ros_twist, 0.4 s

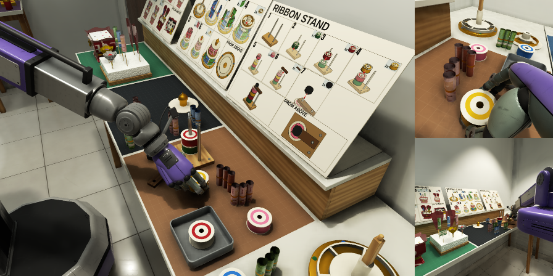R 613 -444 33, 46 9 -88, 19 -98 0, 52, tips 15 12 122, 24 79 123, 6 79 123, -8 29 68, -17 31 60. Base. Camera 444 -988 616, 27 74 -61, 94 -35 0

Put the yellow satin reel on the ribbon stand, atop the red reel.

twist: {linear: {x: 0.000, y: 0.005, z: 0.211}, angular: {x: 0.00, y: 0.00, z: -0.33}}
gripper: {position: 0.037}
thumb: {thumb_x: -0.001, thumb_y: -0.003, thumb_z: -0.002}
index: {index_x: 0.000, index_y: 0.000, index_z: 0.000}
middle: {middle_x: 0.000, middle_y: 0.000, middle_z: 0.000}
ring: {ring_x: 0.001, ring_y: 0.002, ring_z: 0.012}
little: {little_x: -0.002, little_y: -0.001, little_z: 0.013}
cmd_vel: {linear: {x: 0.000, y: 0.000}, angular: {z: 0.000}}
